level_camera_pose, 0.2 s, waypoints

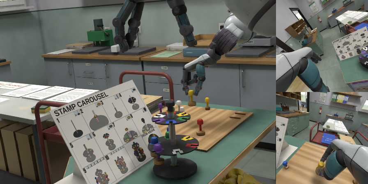R 190 425 1590, -22 94 -27, -78 0 63, 9, tips 21 37 153, 23 78 154, 9 55 80. L 32 101 817, 0 100 0, 93 -1 -37, 119, tips 21 14 152, 30 -130 154, 6 -130 154. Base. Camera 590, -2 25 97, 100 10 0
R548606647478594473422500563009t500500500i500500500m500500500 L508525454500600500593499463119t500500500i500500500m500500500 B500500500

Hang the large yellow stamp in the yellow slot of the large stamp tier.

R545607629477594474426500567000t501507498i501493498m500501499 L508525454500600500593500463119
